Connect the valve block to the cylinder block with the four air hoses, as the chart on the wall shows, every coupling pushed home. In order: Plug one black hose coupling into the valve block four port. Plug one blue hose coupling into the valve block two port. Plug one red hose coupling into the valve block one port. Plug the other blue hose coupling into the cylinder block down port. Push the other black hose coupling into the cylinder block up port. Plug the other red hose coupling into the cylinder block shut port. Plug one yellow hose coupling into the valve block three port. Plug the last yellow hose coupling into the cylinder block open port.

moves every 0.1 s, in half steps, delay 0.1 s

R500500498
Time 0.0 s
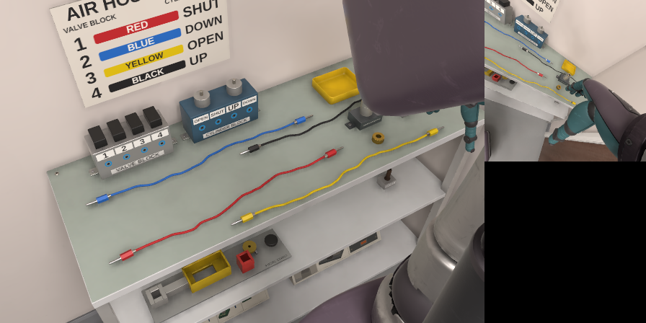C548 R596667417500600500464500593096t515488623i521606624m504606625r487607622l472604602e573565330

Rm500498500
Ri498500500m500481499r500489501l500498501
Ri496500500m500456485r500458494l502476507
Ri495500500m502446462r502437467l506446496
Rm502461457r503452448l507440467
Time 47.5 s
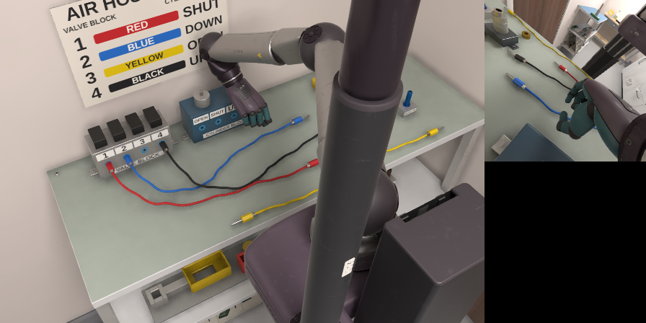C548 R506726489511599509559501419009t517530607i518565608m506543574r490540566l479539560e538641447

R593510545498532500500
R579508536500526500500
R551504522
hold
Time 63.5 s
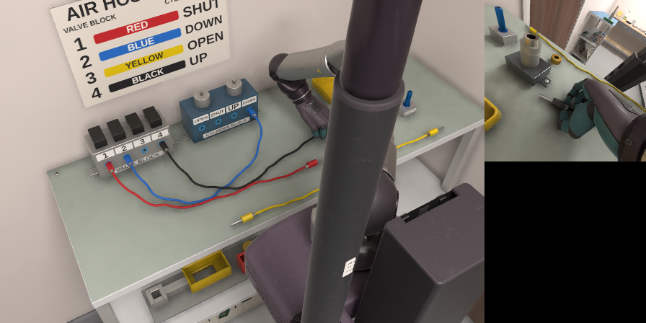C548 R550742493518597516566500425005t518532606i518560608m507543574r490540566l479539559e560643444

Rt500499500i500499499
Rt500504499i501496498m500500498r500500498l500501498
Rt501508497i502493496m500500497r500500497l501500497
Rt501508497i502492497m500500497l501500497
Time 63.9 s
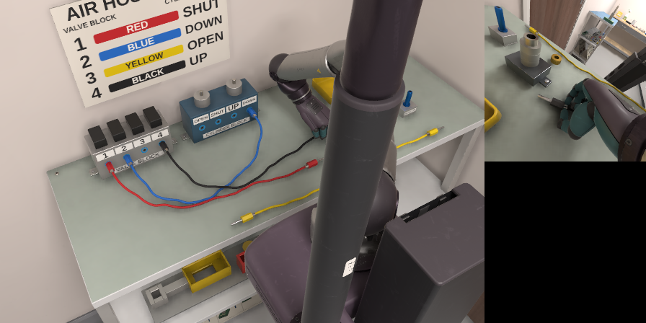C548 R549743493518597516566500425001t518534605i519556606m507543573r490541565l479539558e560643444

R501500496t501508497i501493497m500500497r500500497l501501497
Rm500500497r500500497l501500498
Rt500508497i500493497m500500497l500500498
Ri501492497m500500497r500500497l500500498
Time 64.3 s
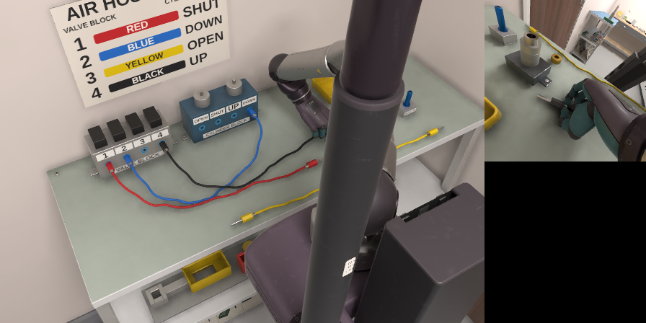C548 R549743493518597516566500425000t518536605i519555606m507543569r491540561l479540555e560643444

Rt501508497m500500497l500500498
R501498496500498500500
R499486496500496500500t501509496i501492496m500500497r499501498l500501498
R495472495500490500500
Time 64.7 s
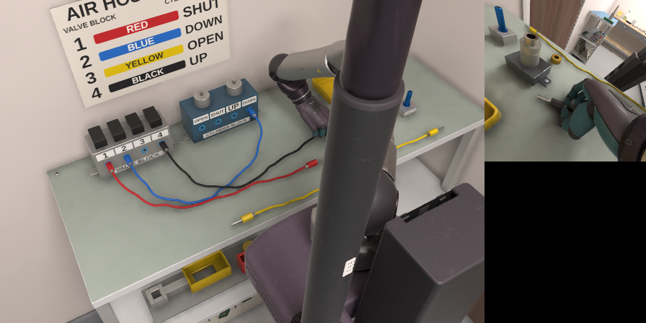C548 R549742493518597516567500426000t518536606i519555607m507543565r491540559l479540553e560642444

R481456490500480502500t501508496i501493496m500501498
R465450484499468502500t501505498i501495498r500501499l500501499
R452454479499460502500t500504499i500496499m500501500
R442462475499456502500t500505498i501495498r500501499
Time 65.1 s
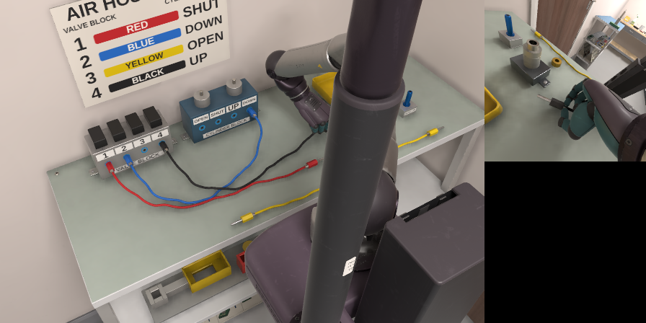C548 R546736491515597518576500435000t518535606i519555608m507544563r490542557l478541551e561634443

R438470474499454504500i501496498m500501500r500501499
R436476473497454505500i501495497
R434480473497456503500t501507497i501494497e486474495
R434484473497456503500t501505498i501496498
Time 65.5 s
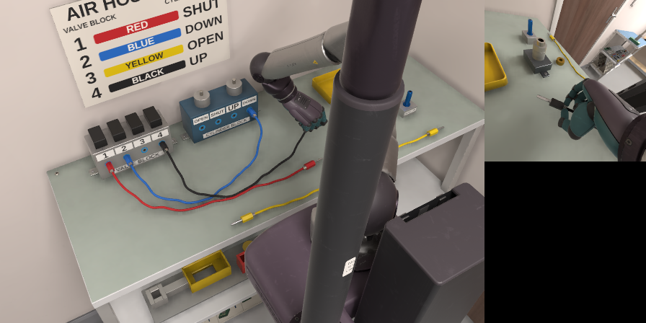C548 R535731487507598520591502458000t517535606i519555608m507545563r490542556l478542551e558627442

R433486471499454502500
R434486473499454502500l500500501
R433486471499454502500
R432488474497456503500r500500501
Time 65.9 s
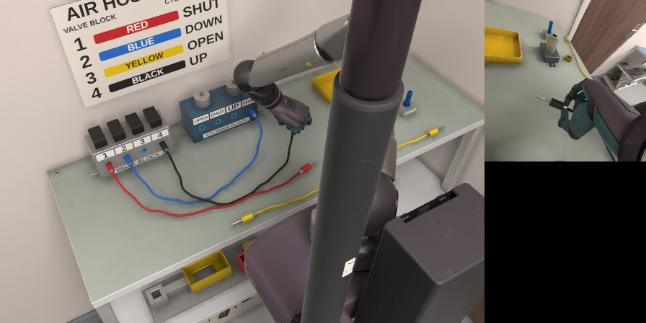C548 R523728483501598520599502484000t517535606i519555608m507545563r490543556l478542551e555623441

R432488474497456503500
R432490476497456503500
R432494476496454501500
R433498479498454500500
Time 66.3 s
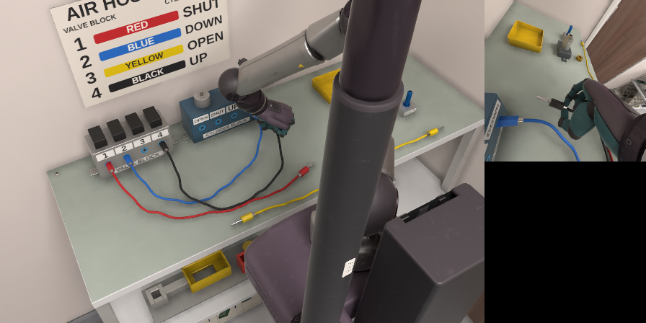C548 R510727478494598517599504511000t517535606i519555608m507545563r490542557l478542552e550621441

R432504484496454501500e472504505
R434512490496456501500e475512508
R445522501496460501500
R461530508499468502500
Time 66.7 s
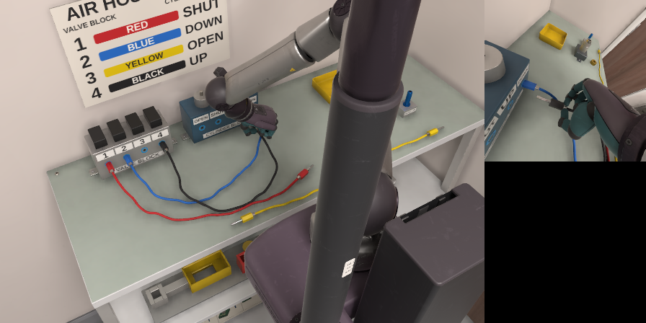C548 R498728476490599513593505537000t517535606i519555608m507545563r490542557l478542552e546622442

R480524509500480502500
Ri500495497
Ri500495498
R502498500500500500500
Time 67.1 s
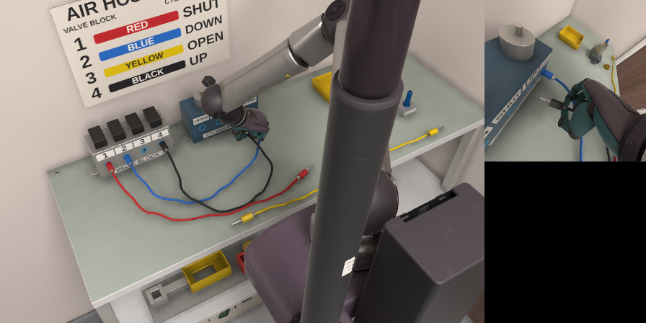C548 R494732477488599511588505548000t517535606i519555608m507545563r490542557l478542552e544624443

hold
hold
hold
hold
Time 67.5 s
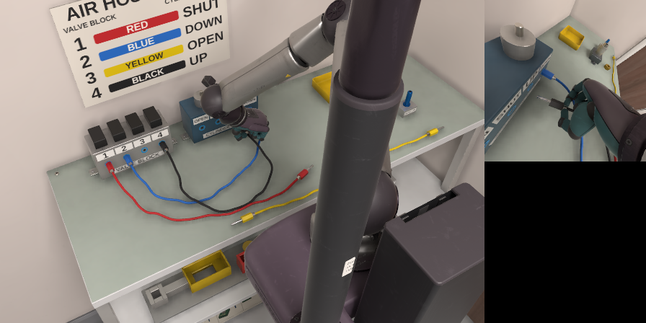C548 R495732478488599511588505548000t517535607i519555608m507545563r490542557l478542552e544624443

hold
R500498500502502500500
R499498504502506501500
R498498509504512501500
R499498511505514503500
R496498509505514503500
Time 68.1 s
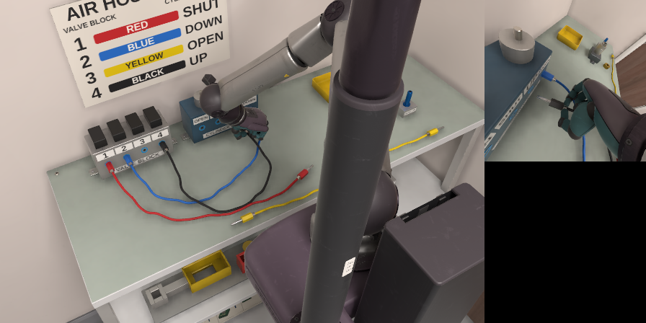C548 R494731479488598513590505543000t517535607i519555608m507545563r490542557l478542552e543624443

R496498509
R496498509
R496498509
R496498509502500500500
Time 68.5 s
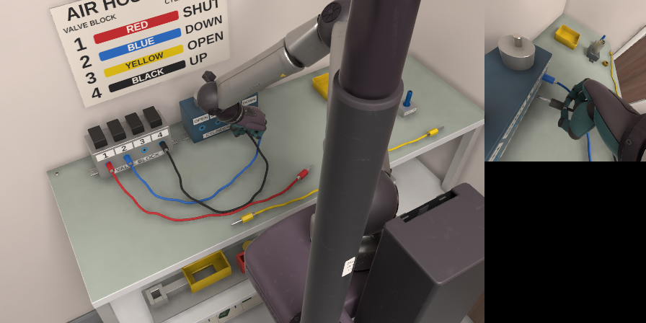C548 R493731481488598515592505540000t517535607i519555608m507545563r490542557l478542552e542625443

R496498509
R496498509
R496498509
R496498509
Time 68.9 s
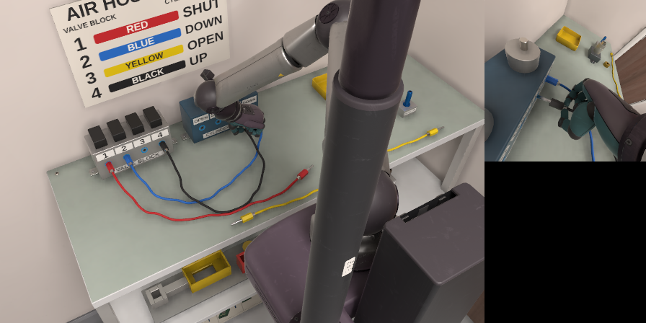C548 R492731483488598516592505540000t517535607i519555608m507545563r490542557l478542552e541626443

R496498509
R496498507
R494498508
R496500507
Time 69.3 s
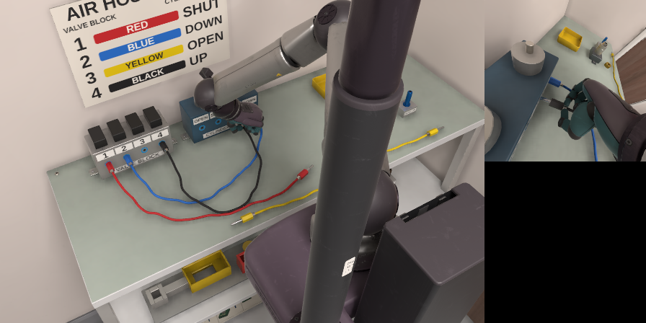C548 R491731485488598516592505540000t517535607i519555608m507545563r490542557l478542552e540626444

R498498507
Rt501506497i501494497
R499498502t501507497i501493496r500501499
Rt502508496l500500499
Rt502509496i502492495
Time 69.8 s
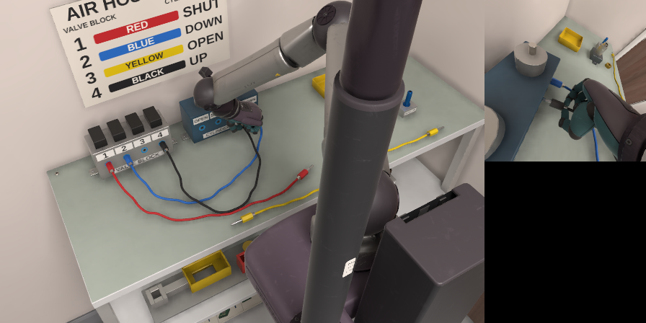C548 R491731485488598516592505540000t516536606i519555608m507545563r490543556l478542551e540627444

R497498503t503513493i503488492l501500500
R492498510t504520488i504482487m500499501r500499501l501500501
R486498520t504523484i505479483
R483496525r499500500
R485496524i505478484m500501499l500500499
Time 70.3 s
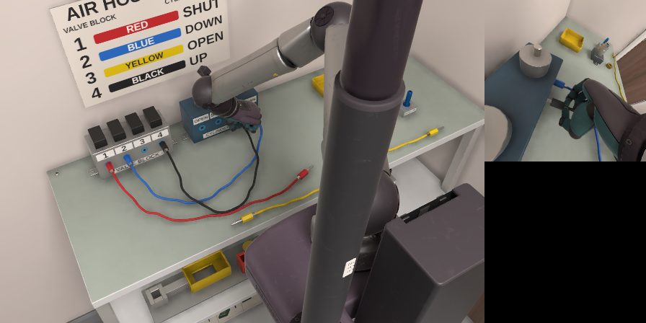C548 R490732487488598516592505539000t516538605i519555607m507544564r490543557l478542552e539628444

R482494529
R481494533
R485496524
hold
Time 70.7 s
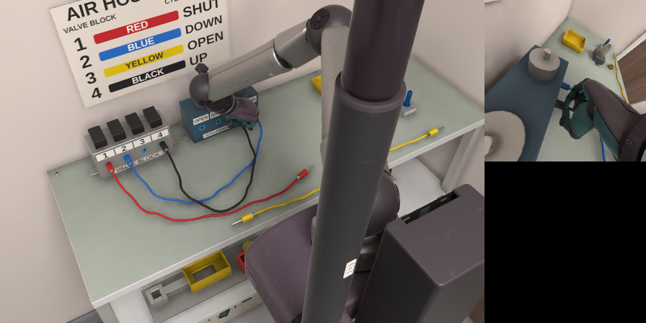C548 R489732489489598515592505539000t516538605i519555608m507545563r490543556l478541551e537629444

R490494519
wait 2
R496494507
R500494500t505522485
R501494498t504516491i504484489m500499503r500499501l500499501
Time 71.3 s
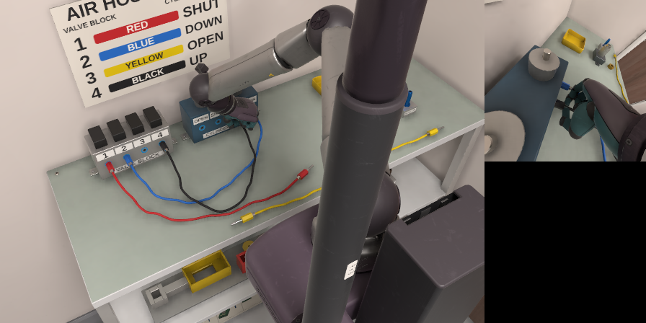C548 R489731489488598516592505539000t516538605i519555608m507545563r490543556l478541551e537629444

Rt503503498i501498496m500498507r500500504l501498506
Rt502493501i499508499m499500508r500498505l501498505
Rt502491502i499509500m499500507r500498507
Rt502491502i499509501m500500505l500500502
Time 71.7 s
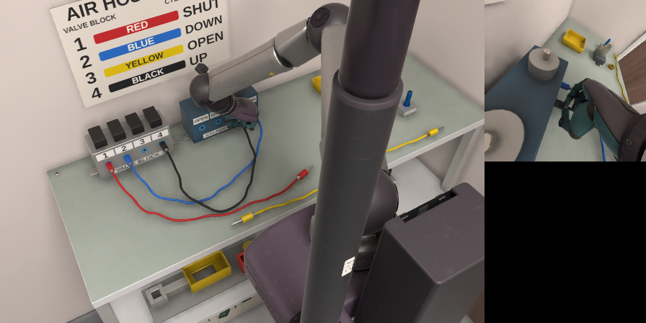C548 R488731489488598516592505540006t517532606i518562607m506544571r490541562l479539556e538628444

Rt500495500i499503500
Rt500500499r500500502l500500502
Ri500499500
Rl501500502
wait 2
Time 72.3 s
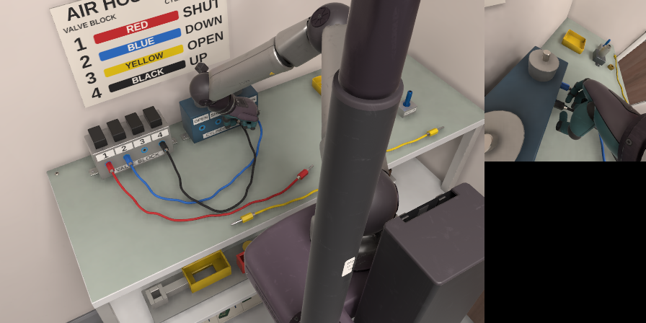C548 R489731489488598516592505540010t518529606i517565608m507544574r490540566l479539559e538628444

R509484485500508500500
R518470473500518500500e511484495
R531466457502530500500e517480494
R540476445502538500500e517486496
R545486439501544498500e516490496
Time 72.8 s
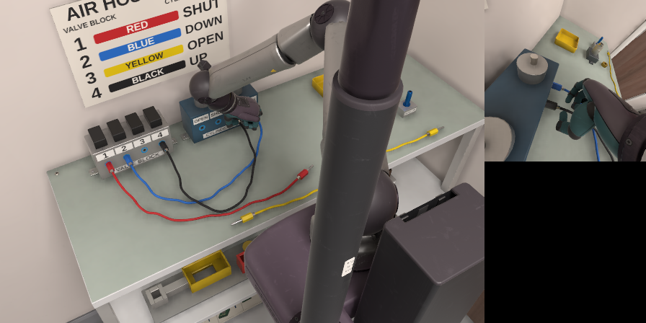C548 R492727485490598518596505529010t518529606i517565608m507544574r490540566l479539559e540625443

R546494437501546498500e516496498
R546498437501548498500
R548500435501548498500
R546502435501548498500
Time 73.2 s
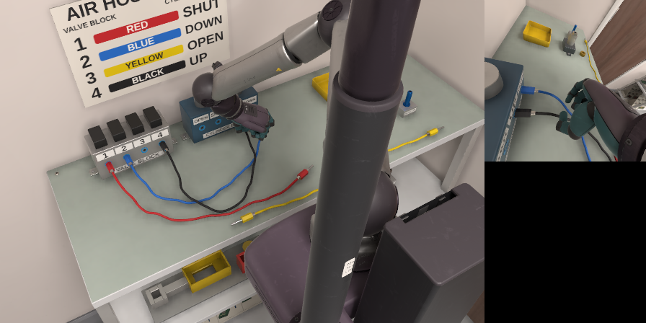C548 R500726474496598521600503502010t518529606i517565608m507544574r490540566l479539559e543624443

R546502435501546498500
R546504437501546498500
R548504437500546498500
R548504437500548498500
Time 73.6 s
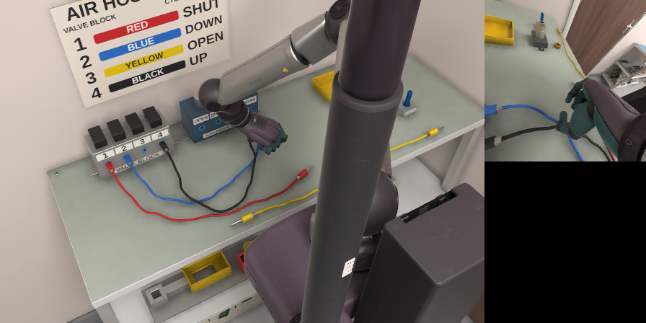C548 R508726463504597522597502474010t518529606i517565608m507544574r490540566l479539559e547623442

R548504437500548498500
R546502437500548498500e538506497
R546504437499546496500
R546504437499544496500
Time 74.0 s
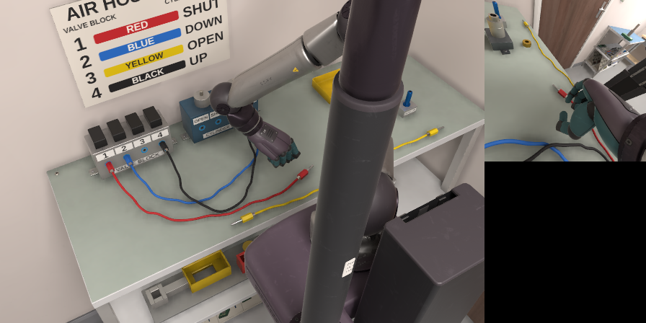C548 R517727452511597520585501448010t518529606i517565608m507544574r490540566l479539559e554623441

R543504442500540498500
R531500459500528498500
hold
hold
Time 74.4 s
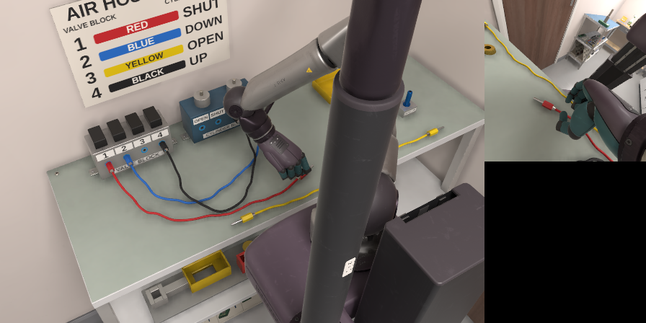C548 R523728444517597517572500431010t518529606i517565608m507544574r490540566l479539559e559623440

R500500498500500500500
hold
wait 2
R510522508
R518544516500498500500
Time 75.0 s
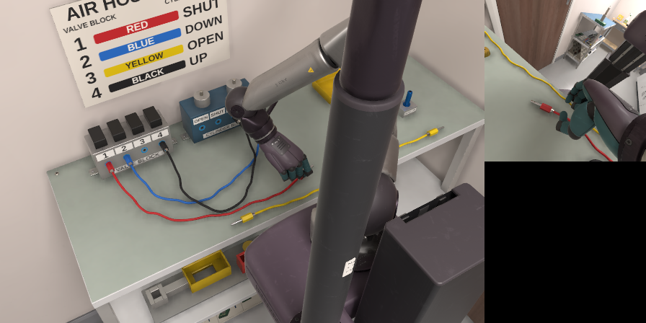C548 R523728443517597517572500430010t518529606i517565608m507544574r490540566l479539559e559623440

R521560519
R516562515
R508556506e495542512
R502546501e494536510
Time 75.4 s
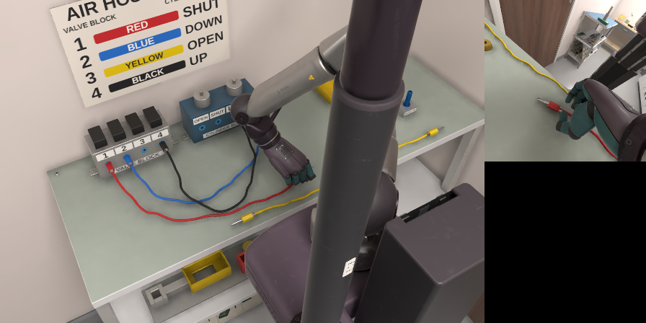C548 R526738446517597517572500431010t518529606i517565608m507544574r490540566l479539559e558630443

R501528498e499528506
Re497510503
hold
Rt499504500i500495500
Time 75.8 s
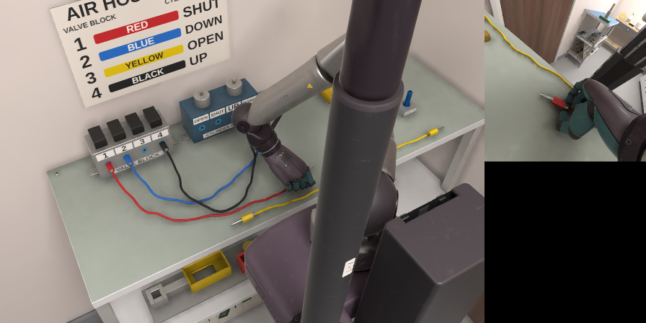C548 R527742447517597517572500431010t518529606i518565607m507544574r490540566l479539559e558633443

hold
hold
Ri501495500
Rt500502501
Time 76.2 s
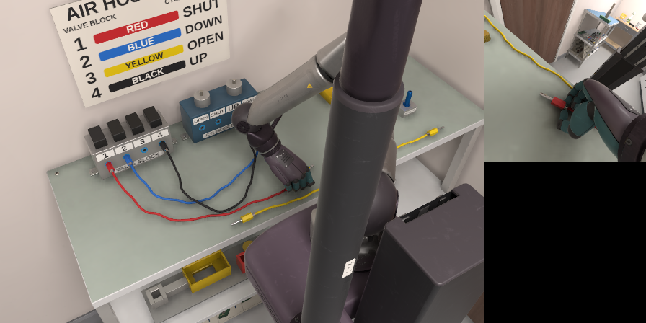C548 R527742447517597517572500431005t518532606i518561607m507544574r490540566l479539559e558633443

Rt500502501i501495501
Rt500503500i500498500
Rt500504500i500501500
Rt500502499i500497498r500500499
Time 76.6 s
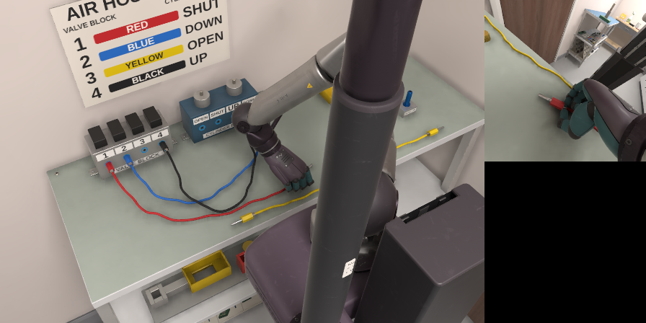C548 R527742447517597517572500431001t518534606i519557608m507544574r490540566l479539559e558633443

Rt500504498i501493497m500500497r500500497l500500498
Rt501507496i502490495
Rt501508496m500500497r500500497l501500497
Ri501492496m500500497r500500497
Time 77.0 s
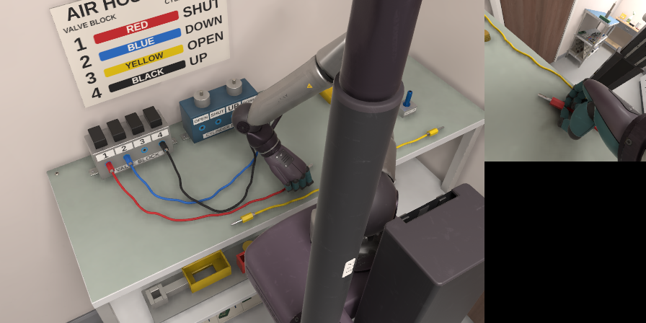C548 R526743447517597517572500431000t518535605i520555607m507544571r490540564l479539558e558633443

Rt500508497m500500497r500500497l501501498
Rm500500497r500500497l500500498
Rm500500497l500500498
R500500498m500500497r500501497l500500498
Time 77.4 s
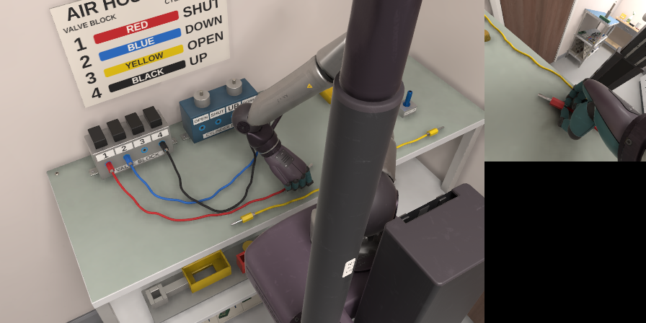C548 R527743447517597517572500431000t518536605i519555607m507544568r490540560l479540555e558633443

R498486500500496500500
R494472501500488502500t501509496i502492496m500500497r500501498l500501498
R483458506500476502500t500507497i501493497m500501498r500501498
R470452513499464502500t500504498i500495498m500501498
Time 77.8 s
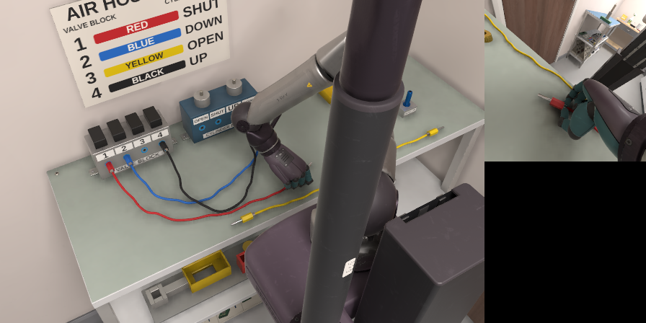C548 R526740447516597518575500434000t518536606i520555607m507544564r490541557l478540552e557630443

R457458519499458502500t500503499r500501499l500501499
R450466523499454502500r500502500e471480501
R444474524499454504500t500504498m500500501
R443480527499454502500
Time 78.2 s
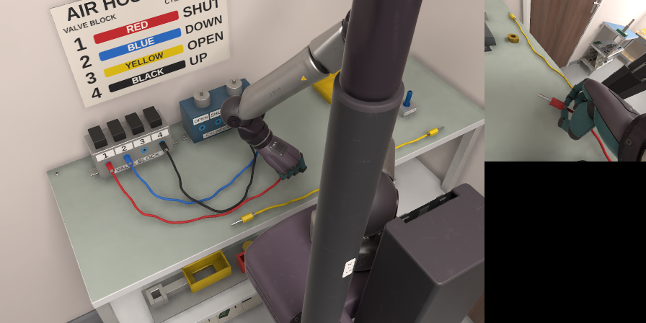C548 R518733451509598520589501454000t518535606i519555608m507545563r490543556l478542551e552626442

R441484527499454502500
R441488527499454502500
R443490527497452503500
R443490528497452503500
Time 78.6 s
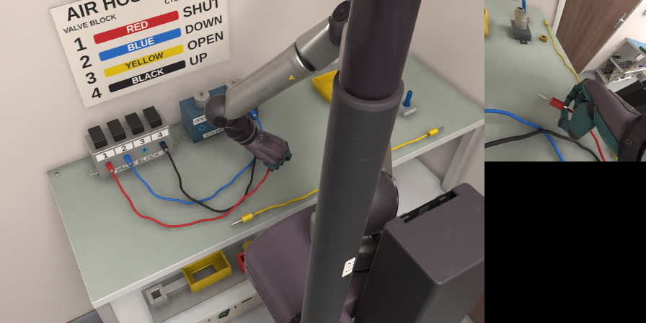C548 R508731456502598520598502481000t518535606i519555608m507545564r490543557l478542551e545624443

R442492531497452503500
R442494531499454502500
R442496533499454502500
R445498534499454502500
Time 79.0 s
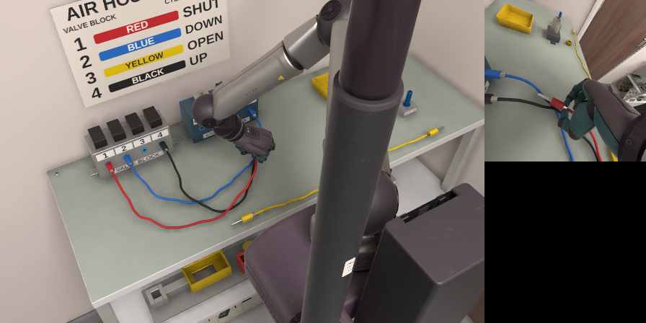C548 R497730461495598518600503509000t518535606i519555608m507545564r490543557l478542551e540624443

R448500538496454501500e482508502
R450504539496454501500
R456508540496458501500
R464512538499464502500t500505498
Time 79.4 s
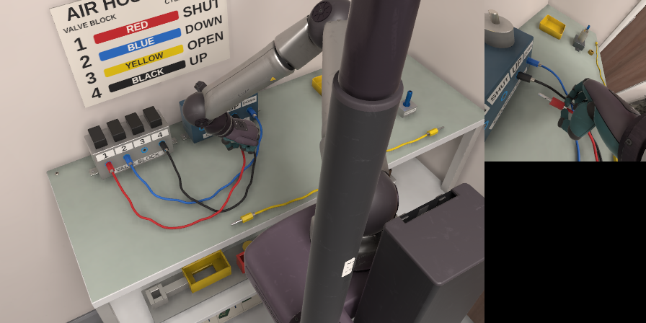C548 R487730468490599513593504536000t518535606i519555608m507545564r490543557l478542551e537625443

R480510526500478502500t500506497i501494497
Rt500505498i501495498m500500499
R499500502500496500500i501496498
hold
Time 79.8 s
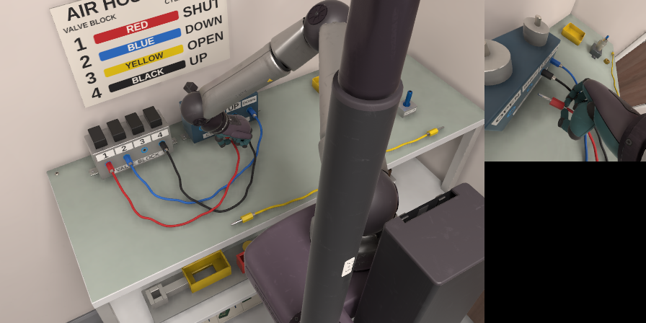C548 R484732472488599511588505547000t518535606i519555608m507545563r490543557l478542551e536626443

R502498500500500500500m500500501
hold
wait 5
R500498502
R499498506502502501500
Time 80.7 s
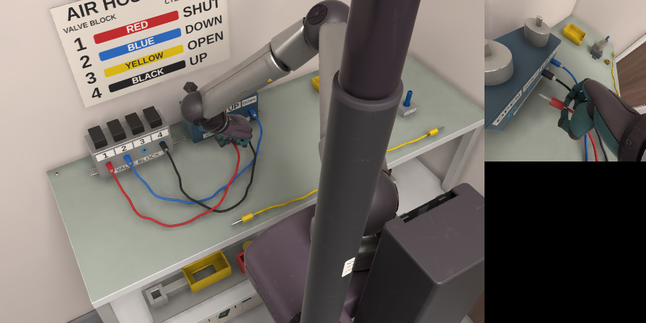C548 R484732472488599511588505548000t518535606i519555608m507545564r490543557l478542551e536626443

R499498511502504501500
R497498511
R497498511
R497498511
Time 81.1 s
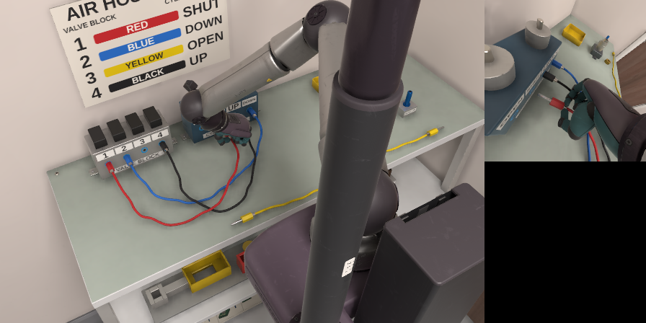C548 R483732474488599512589505546000t518535606i519555608m507545564r490543557l478542551e535626444

R496500509
R496500509
R496500509
R496498509
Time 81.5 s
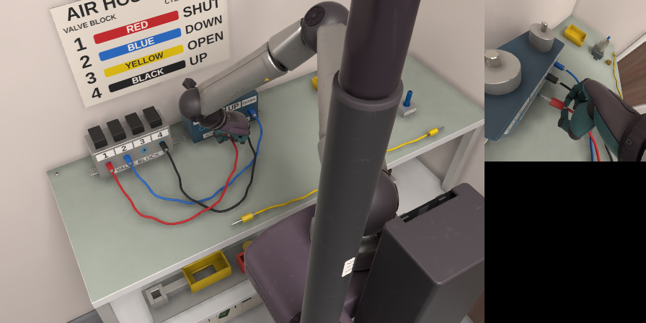C548 R482732476488599512589505546000t518535606i519555608m507545564r490543557l478542551e534627444

R496498509
R496498509
R496498509
R496498509
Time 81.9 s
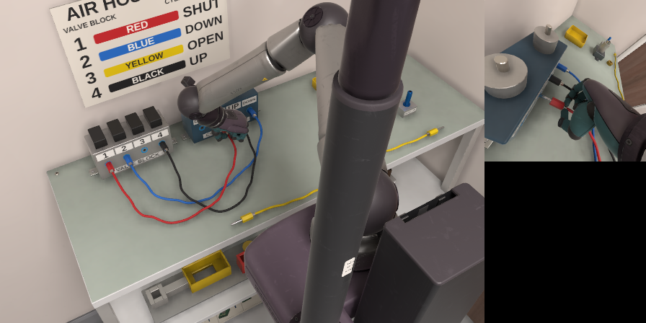C548 R481732478488599512589505546000t518535606i519555608m507545564r490543557l478542551e534628444

R496498509
R496498507
Ri501495498
Rt501506498i501494497
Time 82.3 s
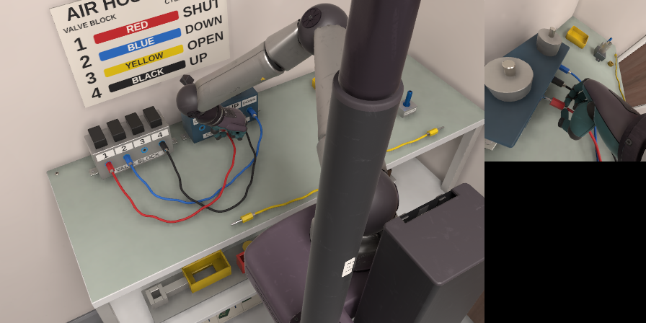C548 R480732479488599512589505546000t517535606i519555608m507545564r490543557l478542551e533628444

Rt501507497i501493496m500500499
Rt501508497i501492496r499500499
Rt502509496i502491495
R497498505t502513493i503487492
R493498512t503520487i504481486m500500501r500500501l501500501
